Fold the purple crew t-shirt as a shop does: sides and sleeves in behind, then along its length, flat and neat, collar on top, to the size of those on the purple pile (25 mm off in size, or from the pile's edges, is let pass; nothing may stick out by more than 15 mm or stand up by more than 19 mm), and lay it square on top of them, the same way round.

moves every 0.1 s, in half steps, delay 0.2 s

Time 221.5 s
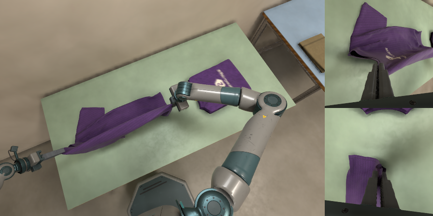C571 R504763347483598512538518409008e593678310 L355762282549576543570436532002e313670178

R536582422490498495500 L533580422495508494500
R534578423490498495500 L533578425495506494500
R533576427490498495500 L530574427493506495500
R531572432490498495500 L528570431493506495500
R529570436490500495500 L528568437493506495500
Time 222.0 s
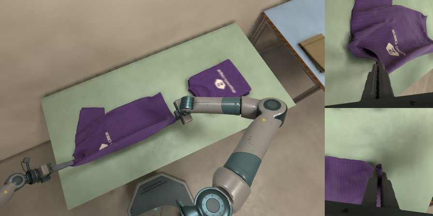C571 R511780332486599506539511409008e597684306 L362778267555575537569435531002e314677174

R528566440492500497500 L528564440495506497500
R526562441493500495500e500522494 L524560442495506497500
R526558447495498497500e499520496 L523556446495506497500
R522552449495498497500 L521552451
R521548453495500497500 L519548455497504497500
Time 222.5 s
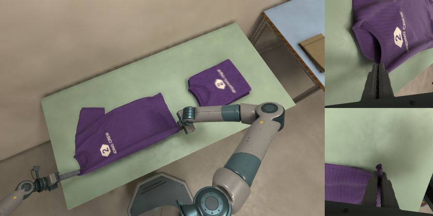C571 R516794319490599500540504408008e598689304 L367791255558575532568434531002e314683172

R520542459495500497500 L517542459497504497500
R515530471 L512530471
L509516482
hold
L502500496
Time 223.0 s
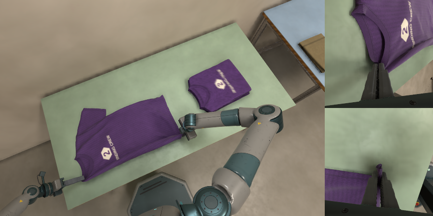C571 R520803311492600497540500409008e598693303 L370801247561574528568433530002e315688171

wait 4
L500498500
R500500500
hold
hold
R502498499
hold
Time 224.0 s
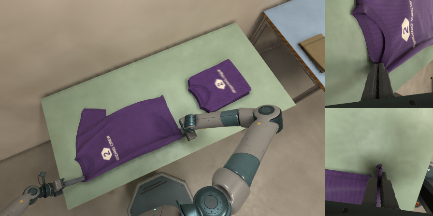C571 R520804311492600496540500409008e598693302 L371802246561574528568433530002e315689171

hold
R502498499500500500514 L500498497500500500514
hold
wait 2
R502498499500500500512 L499496498500500500511
R503496500 L497494497e499496508
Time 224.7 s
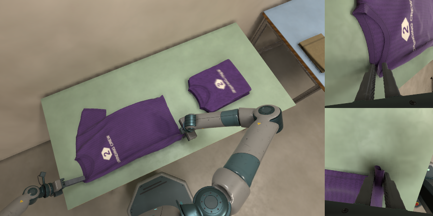C571 R520804311492600496540500409022e598693302 L371802246561574528568433530016e315689171

R506490500 L489486493501506502500
R510480502 L476474487502514506500
R511468504 L466466482503520510500
R512460505 L463460479505526515500
R511456507 L469460482506530516500
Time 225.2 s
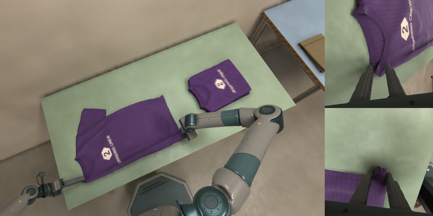C571 R521803311492600496540500409034e598693302 L369800245561574527569433529027e315687171

R512456508 L480464488507534518500
R509456508 L487466500506536519500
R505458509 L490468513507538520500
R499462514502500499500 L489468530507540520500
R490466522502500496500 L488468544508542522500
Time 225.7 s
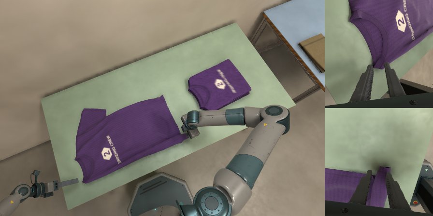C571 R523796312492600496540500408034e602688300 L364794243558579519578439514027e314681169

R476470536503500495500 L488470557508544522500
R462472551502500493500 L486472567508544522500e501480588
R452474564502500493500e441498551 L486476573508546522500
R443476578502500493500 L484478577509546523500
R438480582503500492500 L487482574508546525500
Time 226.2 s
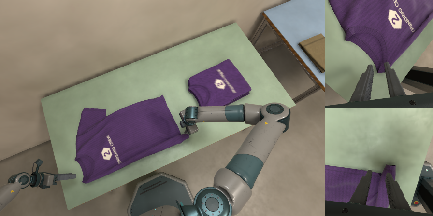C571 R520789317494600497540500409034e600687303 L361787251549587508586452485027e314678180

R438484582505500493500 L489488570508544525500
R440488577505500493500 L490492566509544523505
R443494569 L494498561509544523500
R448498563502500499507 L495502559509544523504
R450502558 L496504556509542523500
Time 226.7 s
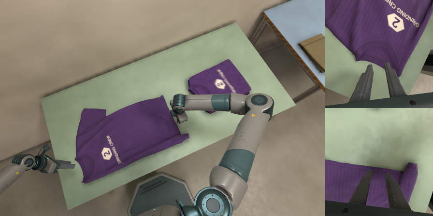C571 R510786332498600499540500409034e586687313 L359785264538593500585465460028e316674197

R453508556 L497508555508542522503
R455512552 L499510554508542522500
R458516546503500500505e438510526 L500512555508542522500
R463518542 L501514554508540522500
R466518540 L501516554510540521500e531500571
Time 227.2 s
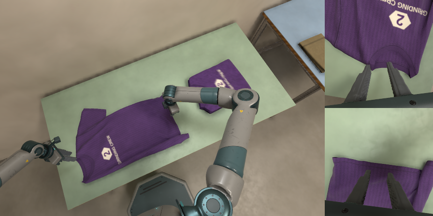C571 R499787345500600499540499409041e575689319 L357786277522598496572482433039e319673211

R469518537 L502518551510538521500
R472518532500500500504 L503520550508538519510
R474518528 L506522547508536519500
R478514521 L505520540506530516500
L505514525505520512500
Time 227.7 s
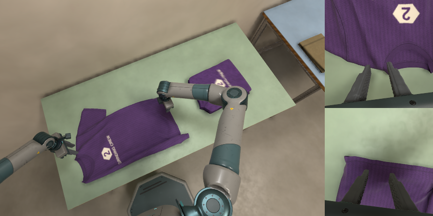C571 R493790352500600500540500409050e565691322 L357789286509600498555493417039e325673224

hold
hold
hold
hold
hold
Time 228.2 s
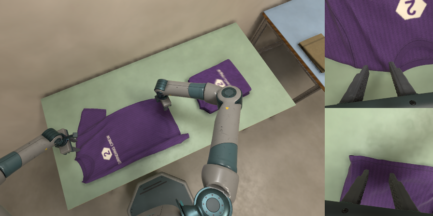C571 R489793356500600499540500409050e562693323 L358792293500600500541500409049e328674230

R502500499
hold
hold
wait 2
R502504499 L499504498
R503512497 L497514500
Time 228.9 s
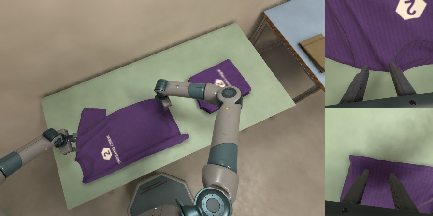C571 R489793356500600500540500409050e562693323 L358793292500600500541500409049e328674230

R505526496 L496526498
R506536495 L494536500
R509544495 L494546500
R510550494 L494550500
R510550494 L494552500
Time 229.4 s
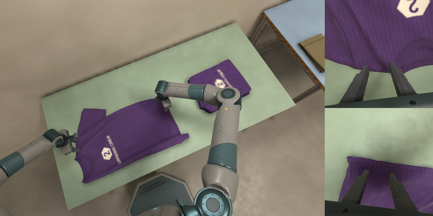C571 R490797355500600500540500409050e561694323 L357797293500600500541500409049e329677230

R510548494 L493548498
R510540494 L494540500
R507530496 L496530498
R505518496 L497518500
hold
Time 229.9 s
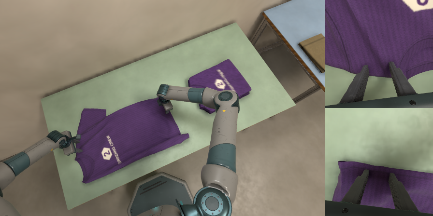C571 R492806355500600500540500409050e560699321 L356806293500600500541500409049e331683232

hold
L500502497
hold
hold
R502504496500500500493 L499502498500500500494
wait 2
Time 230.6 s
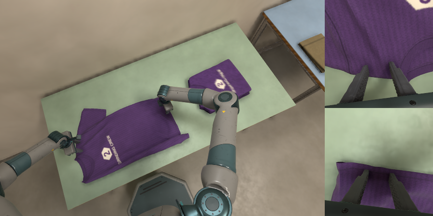C571 R492808355499600500541500409050e560700321 L356808293500600500541500409049e331685232

hold
L500502497
R502504499500500500496 L500502497500500500495
hold
hold
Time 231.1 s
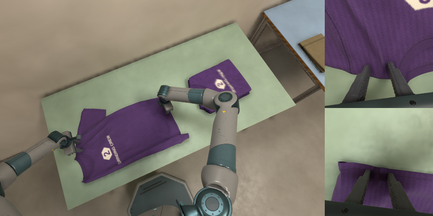C571 R492808355499600500541500409043e560700321 L356808293500600500541500409044e331685232

hold
R502504496500500500494 L500502497500500500494
hold
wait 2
R500504497499500498495 L500502497500500500495
hold
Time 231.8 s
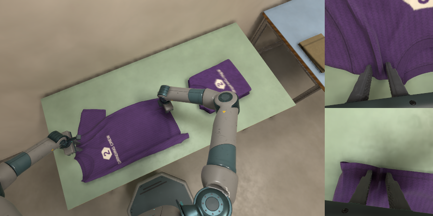C571 R492808355499600500541500409033e561700321 L356808293500600500541500409033e331685232

R502504499
hold
hold
R502504499500500500495 L499502498500500500495
hold
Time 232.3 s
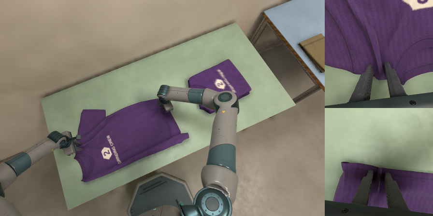C571 R492808355500600499541500409029e560700321 L356808293501600500541500409029e331685232

hold
hold
R502504496502500499494 L500502497501500502495
hold
hold
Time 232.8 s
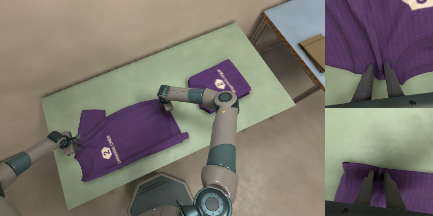C571 R492808355499600500541500409019e560700321 L356808293501600500541500409019e331685232

hold
hold
R500504497500500500495 L500502497500500500494
hold
R502504499500500500495 L500502497500500500496
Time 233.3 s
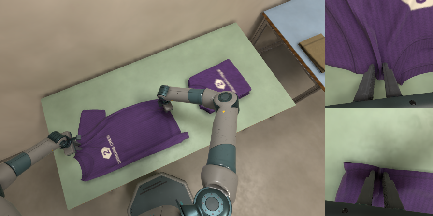C571 R492808355500600500541500409015e560700321 L356808293500600501541501409014e331685232

hold
R502504496500500500496 L500502500498500501497
Le508498512
hold
L500502497500500500500
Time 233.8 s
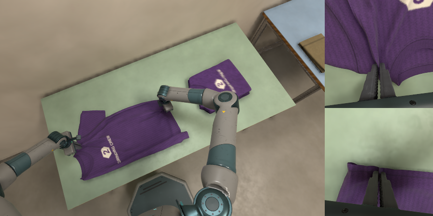C571 R492807355500600500541500409005e560700321 L356808293500600501541501409006e331685232

L500502497
R500504497499500498490
hold
hold
hold
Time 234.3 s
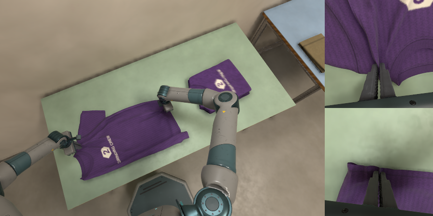C571 R492807355500600500541501409004e560701321 L356808293500600500541500409006e332684233

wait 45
R505494496 L500492497
R506484495 L499480496
R509470495 L496468493
R509456495 L496456493
R510446494 L497446490
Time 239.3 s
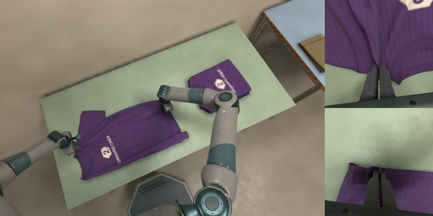C571 R493807355500600500541500409004e561700321 L356807293500600500541500409005e331684232

R510438494 L494438490
R512432495 L494432490
R512426495 L494426492
R510420497e521456503 L495420491
R509414498e521452503 L496414493
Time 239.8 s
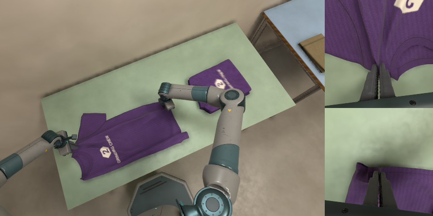C571 R495796354500600500541500409004e565695321 L355796291500600501541501409005e328677229

R506408498 L496408493
R504402499500500500500e507468505 L496402495e491442484
R501396502e515452503 L497396500
R501392502 L497390503
R500388506501500502500 L497388505501500502500
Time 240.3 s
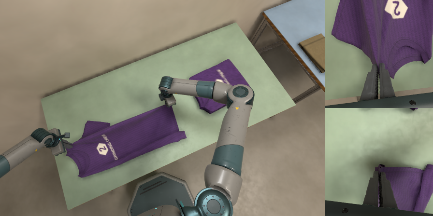C571 R496779354500600500541500409004e570686321 L354779291500600501541501409005e325668224

R500384506501500502500 L497384505
R498380510504500502500 L494380508504500502500
R496378511504500502500 L492378509e499438480
R495376512504500502500 L492376512504500502500
R493376514504500502500e498446504 L492376515504500502500
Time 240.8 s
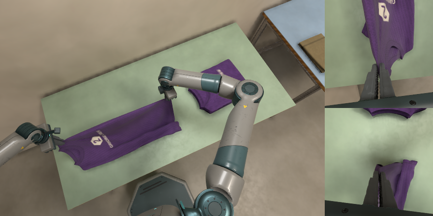C571 R495758355499600502541502409004e574677321 L353757292499600502541502409005e323656219

R493374516504500502500e492444506 L493376516504500502500
R494376518506500500500e491444505 L491378518505500503500e505462493
R493378519506500500500e488446505 L490378519e509448492
R493380519507500502500 L490382519505500503500e512448495
R490382522507500502500 L488382523505500503500e514444498
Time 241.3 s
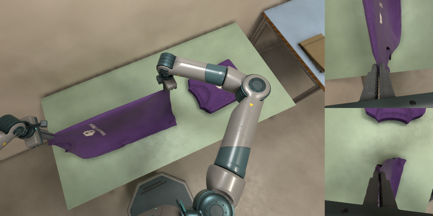C571 R494734359497600505540505409004e574666322 L351734296498600505541506409005e323644215

R490386525507500502500 L488386526507500505500e517450504
R488390529508500503500 L485390529507500505500e517456504
R485394534508500503500 L485394531508500503500e518458509
R483398536508500503500 L483398536508500503500
R483402538508500503500 L483402538508500503500
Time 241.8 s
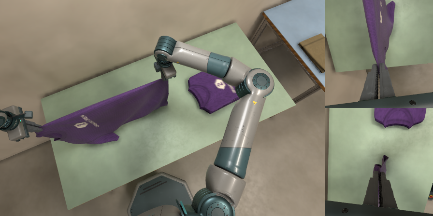C571 R492712364495599509540510409004e572656322 L349712301496599510540510409005e325634214

R483408538510500502500 L483408538510500505500
R483414538511500504500 L483412538510500505500
R484420537511500504500 L483420536510500505500
R484424537511500504500 L483426536507500505500
R486430536510500502500 L483430533507498505500
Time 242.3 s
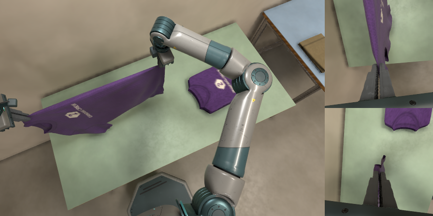C571 R488695372493599514540516410004e567649323 L345694309494599515540517410005e328627215

R486436533508500503500 L485436531508500503500
R488444529507500502500 L488444529508500503500
R488450526507500502500 L488450526508500503500e518480518
R490454522507500502500 L490456522
R491462518 L491462518505500503500
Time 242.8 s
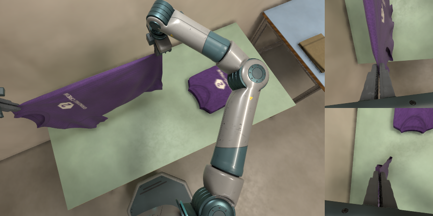C571 R486683378491598519540521411004e562643324 L342683315492598519540521411005e331623218

R496474511504500502500 L493474511503500503495
hold
hold
hold
hold
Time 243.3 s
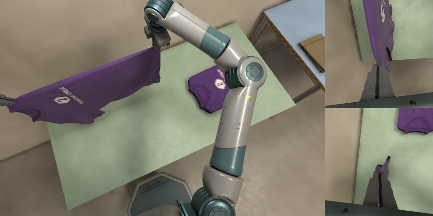C571 R484677382490597522539524411004e559640324 L341677319490597522540524411004e334620219

hold
hold
hold
hold
hold
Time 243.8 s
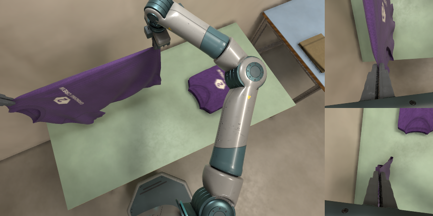C571 R484677382490597522539524411004e559640324 L341677319490597522540524411004e334620220

hold
hold
hold
hold
hold
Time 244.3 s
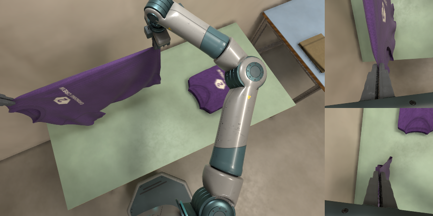C571 R484677382490597522539524411004e559640324 L341677319490597522540524411004e334620220

hold
hold
hold
hold
hold
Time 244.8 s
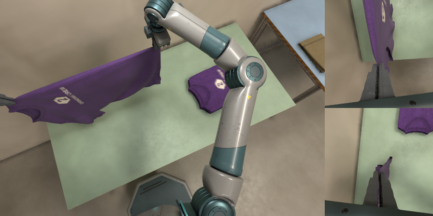C571 R484677382490597522539524411004e559640324 L341677319490597522540524411004e334620220

hold
hold
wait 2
R503508492 L504506489
R507518486 L507518484
R509530479499500498500 L509530477499500498500
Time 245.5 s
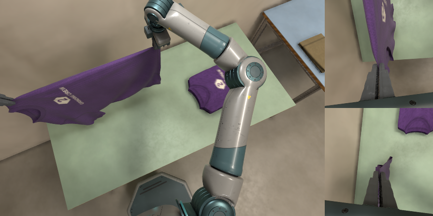C571 R484677382490597522539524411004e559640324 L341677319490597522540524411004e334620220

R512536474 L511536472
R512542468497500500500 L512542468496500498500
R516546463496500498500 L514546464
R517548459 L517550459496500498500
R521550453496500498500 L521552453496500498500
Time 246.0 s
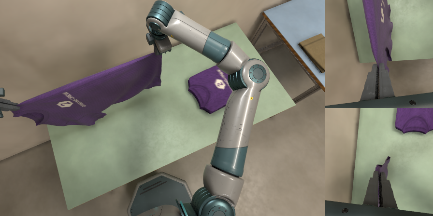C571 R485683378491597521539523411004e562643324 L342683315490597521540523411004e332622217

R522554449495500497500e530522492 L523554446495500497500
R526558444493500498500 L524556442495500497500
R526560438493500498500 L526558438495500497500e483520477
R528562434492500497500 L528562437492500497500e483520477
R530562430492500497500 L529562433492500497500e483520477
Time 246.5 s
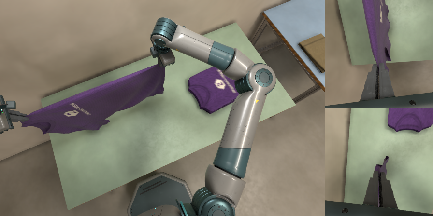C571 R489694369492598518540520410004e569648322 L346694306492598518540520411004e328626212

R533564427492500497500 L531564429492500497500e482524476
R533566425492500497500 L533566425492500497500e481526474
R534566423490500498500 L533568422492500497500e482528476
R533568422489500496500 L533568422490500495500e482528476
R534568423489500496500 L533568422490500495500e483530477
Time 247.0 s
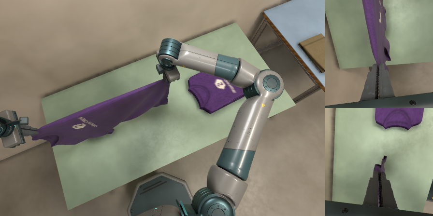C571 R494705358494599514540516410004e578653319 L351705295493599514540515410004e324630206

R534570423490500495500 L534568423490500495500e485530479
R533568425492500497500 L534570423490500495500e486528480
R533568425492500497500 L533570425492500497500
R531566426492500497500 L531568426492500497500
R531566429492500497500 L531566429492500497500
